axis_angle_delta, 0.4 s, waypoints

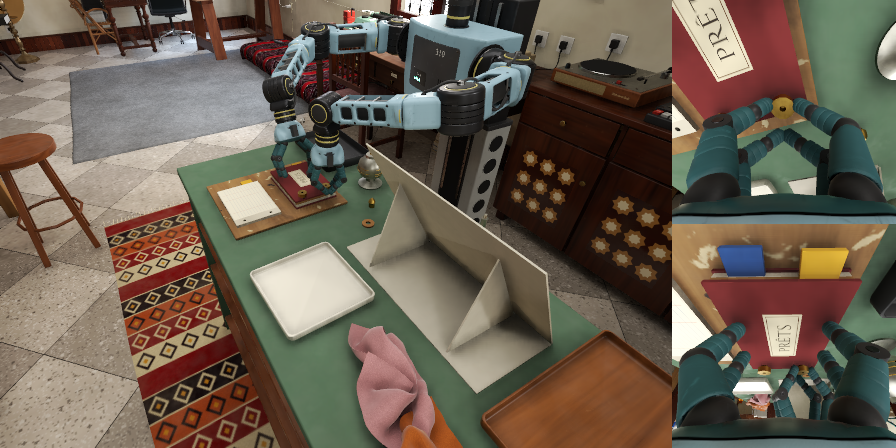R 539 -24 56, -2 40 -91, -100 -4 0, 79, tips 18 -48 131, 19 48 131, -19 48 131, -19 -48 131. L 504 97 50, 1 -1 -100, -96 28 -1, 18, tips 19 16 130, 19 -18 131, -19 -6 126, -19 5 126. Base. Camera 890 887 621, -36 -70 -62, -89 46 0

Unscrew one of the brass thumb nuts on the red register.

right position: -0.1 0.0 -0.7; rotation: 0.71 -0.44 0.55 0.3; gripper: 8.1; thumb: 0.1 0.1 0.0; index: 0.0 0.3 0.0; middle: 0.0 0.0 0.0; ring: 0.0 0.0 0.0
left position: -1.8 -0.4 0.1; rotation: 0.00 0.00 1.00 64.8; gripper: 0.3; thumb: 0.0 -1.6 -0.7; index: 0.0 2.7 -1.3; middle: 0.0 1.3 -0.7; ring: 0.0 -1.3 -0.7
base: 0.0 0.0 0.0
